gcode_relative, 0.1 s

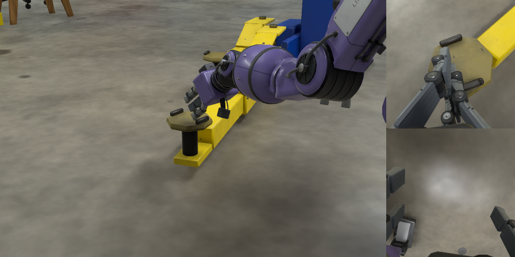R 412 -262 275, 0 0 -100, 0 -100 0, 128. L 791 -120 238, 71 -32 -62, -41 -91 1, 0. Camera 158 979 681, 46 -80 -37, -87 -49 -2

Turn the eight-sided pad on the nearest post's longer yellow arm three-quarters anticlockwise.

T2 G91 G1 X-4.9 Y-7.1 Z-0.5 A0.1 B0.2 C1.0 S0.0
